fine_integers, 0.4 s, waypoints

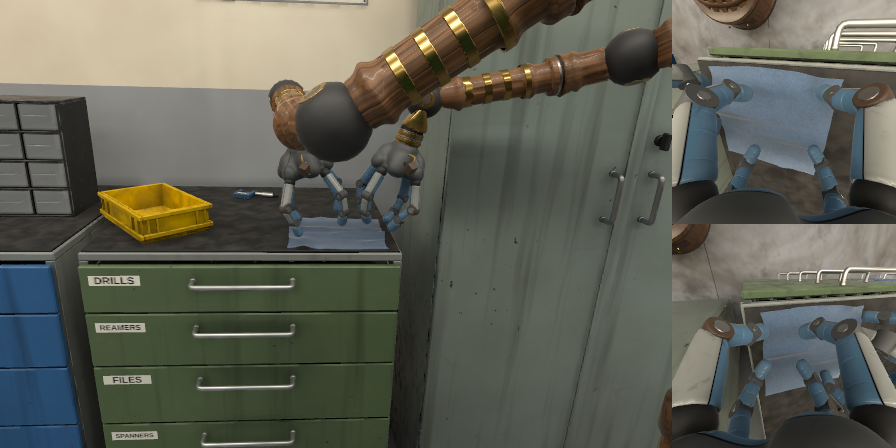R 527 471 1016, 0 31 -95, 71 67 22, 65, tips 0 -43 179, 42 0 178, 0 42 178, -42 0 179. L 555 611 1004, 1 -26 -97, -73 66 -18, 123, tips 0 72 179, 70 0 179, 0 -71 179, -71 0 179. Camera -518 647 1344, 95 -7 -31, -6 -100 3
52744,47111,101587,-11476,-27654,-4353,6492,0,-4268,17865,4192,-19,17847,-15,4184,17846,-4228,0,17866,55455,61102,100439,12008,-27760,3663,12271,0,7158,17894,7046,7,17913,-1,-7073,17892,-7125,-14,17895

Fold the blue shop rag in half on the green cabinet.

52729,47144,101583,-11478,-27653,-4347,6505,0,-4274,17854,4229,-18,17858,-15,4241,17847,-4302,-2,17845,55035,61584,100622,12002,-27759,3671,10164,0,5898,17895,5823,7,17914,-1,-5848,17892,-5881,-14,17901
